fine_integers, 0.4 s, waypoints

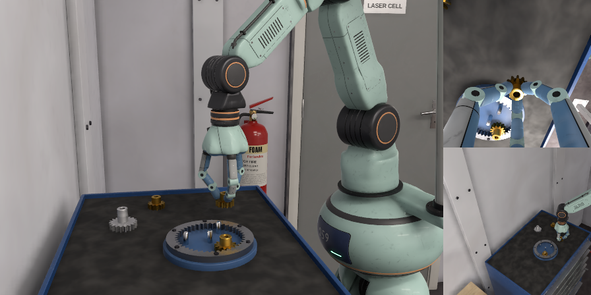R 406 93 68, -1 -1 -100, -86 51 0, 16, tips 0 -16 147, 13 8 146, -14 8 146. Base. Camera 709 926 364, -33 -92 -22, -94 33 0
40555,9291,6775,15485,-27215,46,1585,0,-1616,14661,1296,785,14639,-1429,819,14591,0,0,0

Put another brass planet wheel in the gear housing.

43929,15373,7584,17191,-26096,-6,119,0,-581,14200,102,9,14019,-241,98,13959,3,2,0
